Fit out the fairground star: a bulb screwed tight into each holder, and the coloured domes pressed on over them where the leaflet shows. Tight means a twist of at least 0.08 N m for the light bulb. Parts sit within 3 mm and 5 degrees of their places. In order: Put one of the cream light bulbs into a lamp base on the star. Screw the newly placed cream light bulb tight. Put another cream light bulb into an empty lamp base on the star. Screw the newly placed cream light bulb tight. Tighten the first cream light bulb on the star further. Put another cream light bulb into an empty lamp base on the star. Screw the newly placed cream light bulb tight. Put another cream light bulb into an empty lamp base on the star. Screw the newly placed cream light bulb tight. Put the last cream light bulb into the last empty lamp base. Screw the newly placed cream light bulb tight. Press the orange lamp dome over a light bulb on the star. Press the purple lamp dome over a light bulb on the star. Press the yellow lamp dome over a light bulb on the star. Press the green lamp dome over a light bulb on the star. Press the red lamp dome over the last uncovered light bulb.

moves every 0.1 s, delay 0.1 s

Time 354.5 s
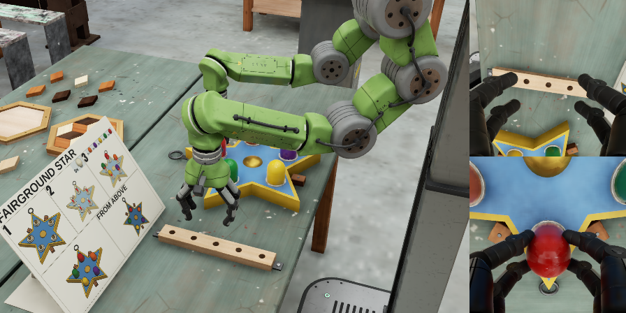C535 R484721578500600501466501406031t520478646i518525646m482525646r482477646e561656579 L482697472500600500402500521069t519542647i518457647m482458647r482543646e556651485

Rt500499500i500499500m500499500r500501500
Ri500501500m500501500r500499500
Rt500499500i500501500m500501500r500499500
Rt500499500i500501500m500501500r500499500
Rt500498500i500502500m500502500r500498500
Rt499490500i500509500m500509500r500491500
Rt499482500i500517500m500517500r500483500
Rm500514500r500484500
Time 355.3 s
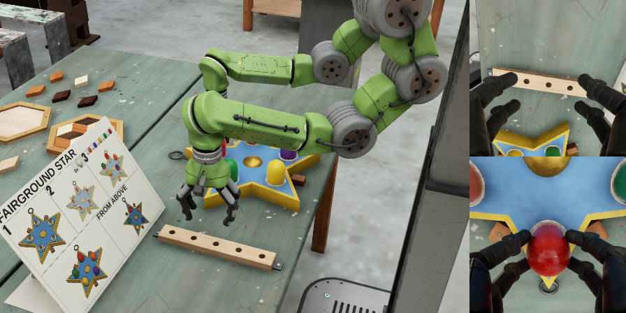C535 R484721578500600501466501406052t519466646i518534646m482534646r482468647e560656579 L482697472500600500402500521069t519542647i518457647m482458647r482543646e556651485

Rt499491500i500509500m500508500r500490500
Ri500502500
hold
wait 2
R502498501
